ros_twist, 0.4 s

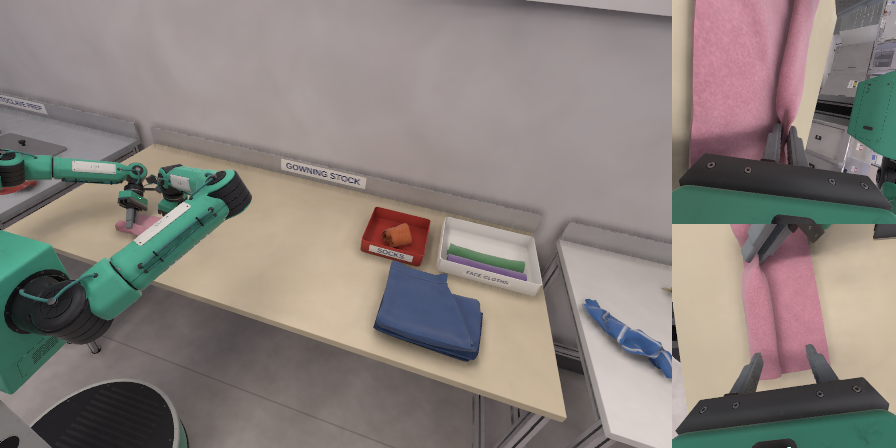R 596 -54 70, 1 25 -97, 100 9 3, 63. L 560 109 26, -74 -32 -59, -61 -5 79, 10. Base. Camera -225 -852 901, 76 18 -62, 28 -96 7

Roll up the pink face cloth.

right_twist: {linear: {x: -0.041, y: -0.003, z: -0.013}, angular: {x: 0.02, y: -0.32, z: 0.00}}
right_gripper: {position: 0.063}
left_twist: {linear: {x: -0.001, y: -0.001, z: 0.001}, angular: {x: 0.00, y: 0.00, z: 0.00}}
left_gripper: {position: 0.007}
cmd_vel: {linear: {x: 0.000, y: 0.000}, angular: {z: 0.000}}
